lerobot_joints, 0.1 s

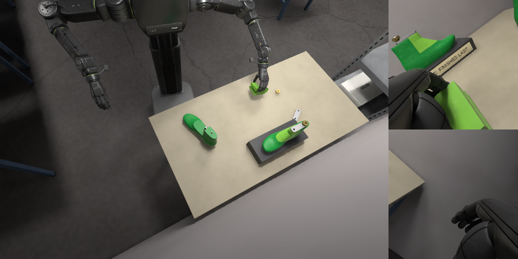R joints 93 102 -112 128 42 -24 42, 442 -363 232, 33 7 -94, 92 19 34, 73, tips 12 -4 105, 17 81 106, 3 82 105, -11 82 102, -23 82 89. L joints -34 65 17 87 -70 28 144, 420 519 85, 21 -22 -95, -98 -1 -22, 66, tips 13 -2 105, 17 -80 105, 3 -80 105, -10 -79 102, -23 -79 90. Torso joints 844. Base. Camera 1012 -57 1099, -35 11 -93, 22 98 3
{"right_j1.pos": 93.2, "right_j2.pos": 101.7, "right_j3.pos": -111.6, "right_j4.pos": 128.5, "right_j5.pos": 42.3, "right_j6.pos": -24.1, "right_j7.pos": 42.2, "right_grip.pos": 90, "right_thumb_x.pos": 12.3, "right_thumb_y.pos": -3.6, "right_thumb_z.pos": 104.8, "right_index_x.pos": 17.2, "right_index_y.pos": 81.3, "right_index_z.pos": 105.6, "right_middle_x.pos": 3.1, "right_middle_y.pos": 82.1, "right_middle_z.pos": 105.0, "right_ring_x.pos": -11.0, "right_ring_y.pos": 81.5, "right_ring_z.pos": 102.5, "right_little_x.pos": -23.1, "right_little_y.pos": 82.0, "right_little_z.pos": 88.9, "left_j1.pos": -33.9, "left_j2.pos": 65.0, "left_j3.pos": 17.0, "left_j4.pos": 86.9, "left_j5.pos": -70.0, "left_j6.pos": 27.9, "left_j7.pos": 143.8, "left_grip.pos": 82, "left_thumb_x.pos": 13.3, "left_thumb_y.pos": -1.5, "left_thumb_z.pos": 104.9, "left_index_x.pos": 17.1, "left_index_y.pos": -80.3, "left_index_z.pos": 105.4, "left_middle_x.pos": 3.0, "left_middle_y.pos": -80.0, "left_middle_z.pos": 105.5, "left_ring_x.pos": -10.3, "left_ring_y.pos": -78.7, "left_ring_z.pos": 102.0, "left_little_x.pos": -23.2, "left_little_y.pos": -79.0, "left_little_z.pos": 89.9, "t1.pos": 843.5, "forward.pos": 0.0, "left.pos": 0.0, "turn_left.pos": 0.0}

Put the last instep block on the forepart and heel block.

{"right_j1.pos": 93.1, "right_j2.pos": 101.7, "right_j3.pos": -111.6, "right_j4.pos": 128.5, "right_j5.pos": 42.3, "right_j6.pos": -24.1, "right_j7.pos": 42.2, "right_grip.pos": 90, "right_thumb_x.pos": 12.5, "right_thumb_y.pos": -3.7, "right_thumb_z.pos": 104.7, "right_index_x.pos": 17.2, "right_index_y.pos": 81.5, "right_index_z.pos": 105.6, "right_middle_x.pos": 3.2, "right_middle_y.pos": 81.9, "right_middle_z.pos": 105.8, "right_ring_x.pos": -10.9, "right_ring_y.pos": 81.5, "right_ring_z.pos": 102.3, "right_little_x.pos": -23.1, "right_little_y.pos": 82.3, "right_little_z.pos": 89.1, "left_j1.pos": -40.1, "left_j2.pos": 67.4, "left_j3.pos": 23.1, "left_j4.pos": 90.3, "left_j5.pos": -70.4, "left_j6.pos": 27.8, "left_j7.pos": 147.9, "left_grip.pos": 63, "left_thumb_x.pos": 12.5, "left_thumb_y.pos": -27.6, "left_thumb_z.pos": 102.9, "left_index_x.pos": 16.8, "left_index_y.pos": -66.7, "left_index_z.pos": 106.3, "left_middle_x.pos": 3.2, "left_middle_y.pos": -75.2, "left_middle_z.pos": 105.5, "left_ring_x.pos": -9.8, "left_ring_y.pos": -74.0, "left_ring_z.pos": 102.1, "left_little_x.pos": -23.0, "left_little_y.pos": -76.9, "left_little_z.pos": 90.6, "t1.pos": 843.5, "forward.pos": 0.1, "left.pos": 0.1, "turn_left.pos": 0.0}
